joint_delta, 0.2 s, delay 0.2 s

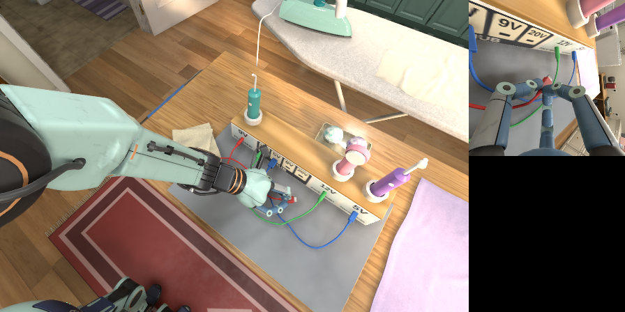R joints 11 54 101 71 -41 34, 569 -279 78, 34 -71 -61, -65 -65 40, 5, tips 0 -16 144, -1 1 138, -12 8 144. Torso joints 322. Base. Camera 364 -270 661, 37 25 -89, 51 -86 -3

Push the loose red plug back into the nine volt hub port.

R522481556289528592495t498518490i499501500m518477482 B500500500
